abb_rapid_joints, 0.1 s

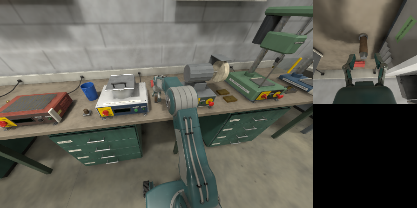R joints -4 42 72 1 41 -2, 719 47 97, 42 4 -91, -9 100 0, 45. Base. Head -8 42. Camera 25 143 630, 73 -10 -67, -14 -99 0
MoveAbsJ [-3.5,42.4,71.7,1.2,41.0,-2.1], vmax, fine, tool0;
g_MoveTo 45.3;
Set_base [0.0,0.0,0.0];
Set_head [-8.0,42.0];

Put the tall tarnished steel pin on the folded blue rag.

MoveAbsJ [-3.4,46.0,69.4,1.3,39.5,-2.3], vmax, fine, tool0;
Set_base [0.1,0.2,0.0];
